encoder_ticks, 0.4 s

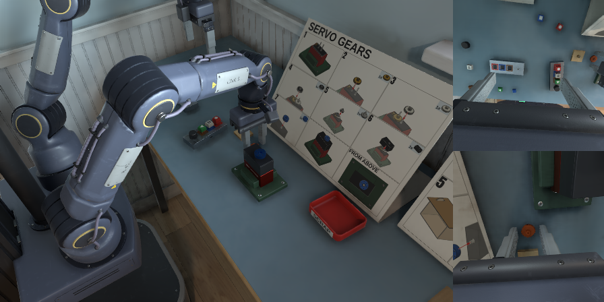R joints -4 32 8 84 -26 70 -69, 517 -190 18, 0 -1 -100, -100 1 0, 37. L joints -32 39 -2 48 -16 103 27, 512 48 208, 0 0 -100, 0 -100 0, 110. Torso joints 285. Base. Camera 128 -775 662, 33 64 -69, 85 -53 -8
2007,2413,2134,2999,1756,2848,1260,37,1687,2488,2020,2593,1863,3221,2359,110,285,0,0,2048

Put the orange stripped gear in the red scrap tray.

2009,2417,2133,3004,1754,2840,1262,33,1687,2488,2020,2593,1863,3221,2359,110,285,0,0,2048
